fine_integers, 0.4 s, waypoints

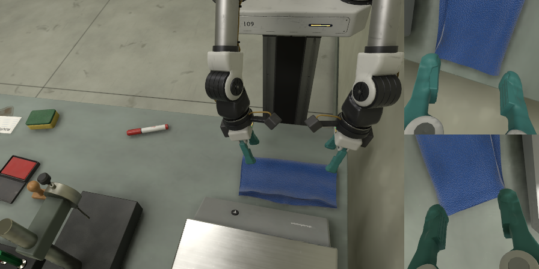R 532 -44 123, 15 30 -94, 98 3 17, 50. L 520 141 122, 17 -23 -96, -99 -4 -17, 58. Camera 955 46 764, -55 -27 -79, -26 95 -15
53170,-4372,12301,-20674,-21851,-4971,5012,51973,14093,12242,21818,-21477,4441,5846

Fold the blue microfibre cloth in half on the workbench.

43917,-6271,15578,-20617,-21811,-4853,7167,42670,15289,15554,21852,-21487,4317,7200
